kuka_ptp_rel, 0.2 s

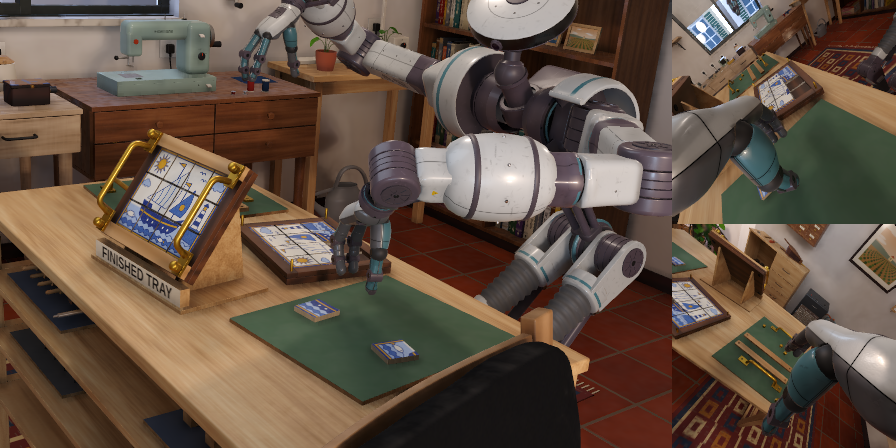R joints 13 91 58 123 95 -84 24, 559 -430 293, 0 0 -100, 98 20 0, 119, tips 21 -14 152, 30 130 154, 6 130 155. L joints 133 58 -97 84 130 -77 -74, 763 320 76, 1 -1 -100, 10 100 -1, 68, tips 21 -14 154, 30 -102 155, 6 -102 154. Torso joints 285. Base. Camera 1640 1587 693, -51 -79 -32, -85 52 8

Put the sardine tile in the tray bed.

R: PTP_REL {A1 0.43, A2 0.26, A3 0.41, A4 -0.29, A5 0.44, A6 -0.40, A7 -0.03}
L: PTP_REL {A1 0.30, A2 0.83, A3 0.36, A4 -4.22, A5 0.56, A6 -3.51, A7 -3.71}
L: GRIP(68.6)
SET_torso({t1 -5.5})
